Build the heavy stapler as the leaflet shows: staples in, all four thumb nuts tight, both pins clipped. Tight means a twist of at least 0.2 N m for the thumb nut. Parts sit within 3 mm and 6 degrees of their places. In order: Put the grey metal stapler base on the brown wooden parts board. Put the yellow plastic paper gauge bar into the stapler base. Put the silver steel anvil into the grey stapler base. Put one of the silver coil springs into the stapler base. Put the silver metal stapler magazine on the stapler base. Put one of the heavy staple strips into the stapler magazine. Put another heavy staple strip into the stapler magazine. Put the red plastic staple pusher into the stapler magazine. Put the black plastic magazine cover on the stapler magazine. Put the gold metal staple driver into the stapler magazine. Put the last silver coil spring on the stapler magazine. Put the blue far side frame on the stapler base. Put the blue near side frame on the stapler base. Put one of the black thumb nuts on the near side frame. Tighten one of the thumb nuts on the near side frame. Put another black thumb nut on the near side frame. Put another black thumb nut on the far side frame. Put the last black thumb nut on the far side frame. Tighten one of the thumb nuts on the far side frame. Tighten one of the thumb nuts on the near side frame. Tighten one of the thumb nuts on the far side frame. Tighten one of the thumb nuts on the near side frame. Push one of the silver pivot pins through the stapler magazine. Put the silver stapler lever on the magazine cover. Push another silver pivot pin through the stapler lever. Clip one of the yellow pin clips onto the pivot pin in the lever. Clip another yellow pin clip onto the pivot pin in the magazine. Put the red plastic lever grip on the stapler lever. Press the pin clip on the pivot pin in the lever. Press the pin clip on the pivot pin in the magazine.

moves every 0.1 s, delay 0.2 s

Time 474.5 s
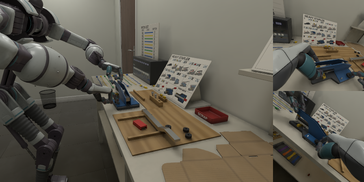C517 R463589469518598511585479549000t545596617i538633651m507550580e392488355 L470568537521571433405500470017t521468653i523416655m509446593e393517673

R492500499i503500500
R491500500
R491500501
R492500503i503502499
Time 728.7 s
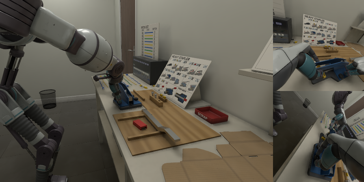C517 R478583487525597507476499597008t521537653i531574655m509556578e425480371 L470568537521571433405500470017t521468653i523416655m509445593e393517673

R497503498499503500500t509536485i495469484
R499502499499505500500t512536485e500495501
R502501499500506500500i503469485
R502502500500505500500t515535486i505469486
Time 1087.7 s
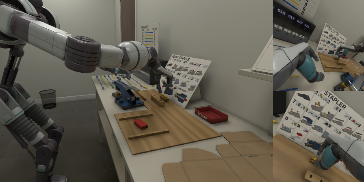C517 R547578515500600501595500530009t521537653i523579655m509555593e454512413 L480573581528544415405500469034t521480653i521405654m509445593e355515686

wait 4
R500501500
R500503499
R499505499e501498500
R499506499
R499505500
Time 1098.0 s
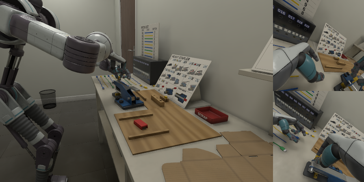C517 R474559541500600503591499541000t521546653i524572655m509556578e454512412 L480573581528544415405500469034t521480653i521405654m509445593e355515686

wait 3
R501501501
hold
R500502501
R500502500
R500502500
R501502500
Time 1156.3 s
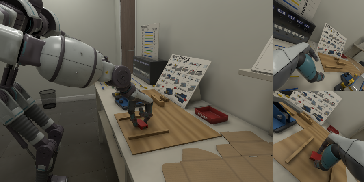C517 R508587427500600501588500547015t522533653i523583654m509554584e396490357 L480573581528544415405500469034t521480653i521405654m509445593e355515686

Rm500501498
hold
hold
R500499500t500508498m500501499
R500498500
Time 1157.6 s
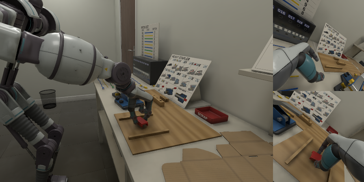C517 R508584427500600501588500547015t521533653i523583654m509555579e396489357 L480573581528544415405500469034t521480653i521405654m509445593e355515686

R500470505
R500471505
R500472507
R501474514
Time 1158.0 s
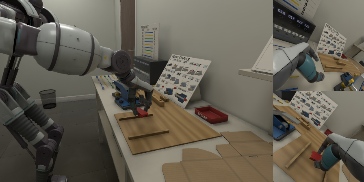C517 R508573428500600500588500547015t521533653i523583654m509555579e394487356 L480573581528544415405500469034t521480653i521405654m509445593e355515686

R501477522500501500500
R501480529
R500483531500501500500
R501484532500501500500e516500506
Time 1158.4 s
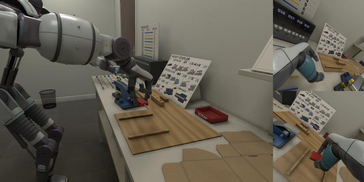C517 R508562435500600501589500546015t521533653i523583654m509555579e394486356 L480573581528544415405500469034t521480653i521405654m509445593e355515686

R501485531
R501485531501501500500
R501486531501502500500
R501486532
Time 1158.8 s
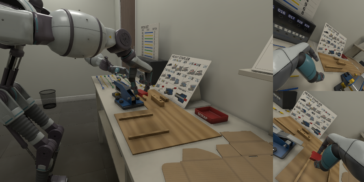C517 R509556448500600501589500545015t521533653i523583654m509555579e401486358 L480573581528544415405500469034t521480653i521405654m509445593e355515686

R499487532
R497491530500501500500
R495495527
R492499523
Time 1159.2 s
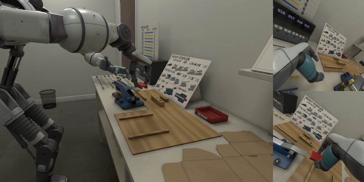C517 R509551460500600501590499543015t521533653i523583654m509555579e408488362 L480573581528544415405500469034t521480653i521405654m509445593e355515686

R490502521
R489504520
R489504521e508502506
R489505519
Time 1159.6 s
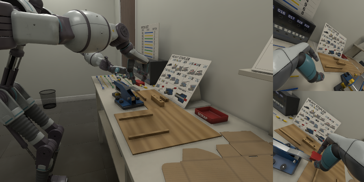C517 R506550470500600501590499543015t521533653i523583654m509555579e413490365 L480573581528544415405500469034t521480653i521405654m509445593e355515686

R491505517
R493508511
R498506505
R499506500
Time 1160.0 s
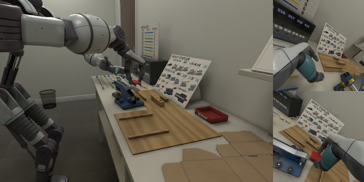C517 R502553477500600501590499543015t521533653i523583654m509555579e416491367 L480574581527544415405500469034t521480653i521405654m509445593e355515686

R499505499
hold
R500501500
hold
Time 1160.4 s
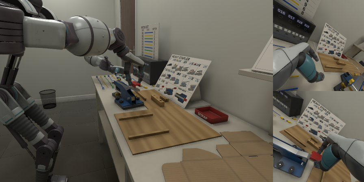C517 R501555478500600501590499543015t521533653i523583654m509555579e417492368 L480573581528544415405500469034t521480653i521405654m509445593e355515686

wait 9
R500501500
R500502500
R500503500
R500503500
R500503500
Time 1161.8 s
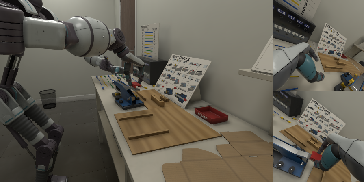C517 R501555478500600501590499543015t521533653i523583654m509555579e417493368 L480573581528544415405500469034t521480653i521405654m509445593e355515686

R500502500t502508498
R500502500
R500502500
R500503500
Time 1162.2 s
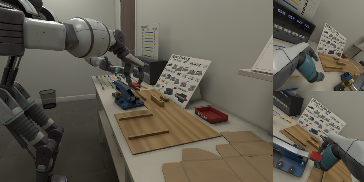C517 R501556478500600501590499543015t521533653i523583654m509555579e417493368 L480573581528544415405500469034t521480653i521405654m509445593e355515686

hold
hold
R500501500
hold
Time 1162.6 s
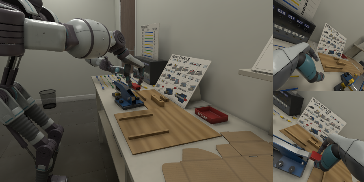C517 R501557478500600501590499543015t522533653i523583654m509555579e417493368 L480573581528544415405500469034t521480653i521405654m509445593e355515686

hold
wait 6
R500499500500499499500t500508498
hold
R500500500500499500500
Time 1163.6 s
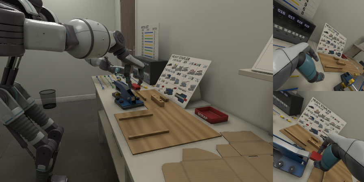C517 R501558478500600501590499543015t522533653i523583654m509555579e417493368 L480573581528544415405500469034t521480653i521405654m509445593e355515686

R500501501
R500501501500498500500
hold
hold
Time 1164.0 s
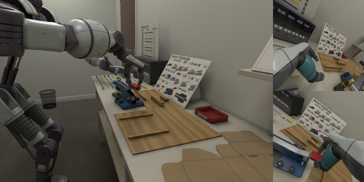C517 R501558478501600501590499544015t522533653i523583654m509555579e417493368 L480573581528544415405500469034t521480653i521405654m509445593e355515686

R500500499
hold
R500500500500499500500
hold
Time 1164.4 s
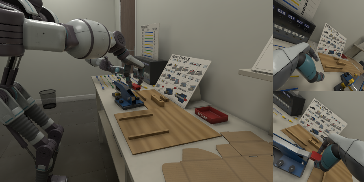C517 R501558478501600501589499545015t522533653i523583654m509555579e416493368 L480573581528544415405500469034t521480653i521405654m509445593e355515686

hold
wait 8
R500500499500501500500
hold
R500501500
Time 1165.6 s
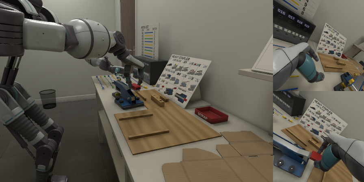C517 R501558478501600501589499546015t522533653i523583654m509555579e416493367 L480573581528544415405500469034t521480653i521405654m509445593e355515686

hold
hold
R500501500
hold
R500502500
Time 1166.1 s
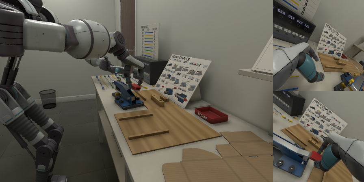C517 R501558478501600501589499545015t522533653i523583654m509555579e416494368 L480573581528544415405500469034t521480653i521405654m509445593e355515686

hold
hold
R499501500
hold
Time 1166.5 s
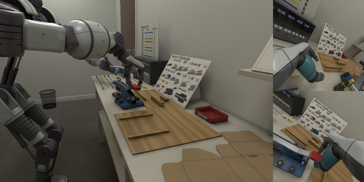C517 R501559478501600501589499545015t522533653i523583654m509555579e416494368 L480573581528544415405500469034t521480653i521405654m509445593e355515686

R499502500t499507499
R500502500
R500502500
R500502500
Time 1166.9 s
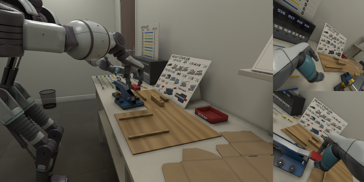C517 R501559478501600501589499545015t522533653i523583654m509555579e416494367 L480573581528544415405500469034t521480653i521405654m509445593e355515686

hold
R500502500
hold
R500502500
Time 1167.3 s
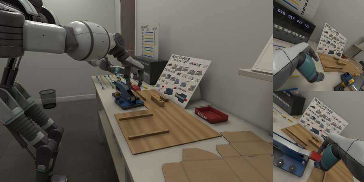C517 R501560478501600501589499545016t521533653i523583654m509555579e416494368 L480573581528544415405500469034t521480653i521405654m509445593e355515686

hold
hold
hold
hold
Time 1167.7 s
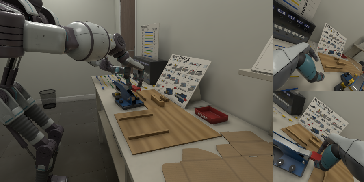C517 R501560478501600501589499545016t521533653i523583654m509555579e416494368 L480573581528544415405500469034t521480653i521405654m509445593e355515686

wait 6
Rt501508498
hold
hold
R501501499
hold
hold
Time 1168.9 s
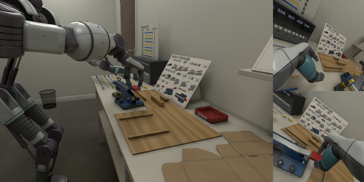C517 R501560478501600501589499545015t521533653i523583654m509555579e416494368 L480573581528544415405500469034t521480653i521405654m509445593e355515686

R500501500
R500502500
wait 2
R500502500
hold
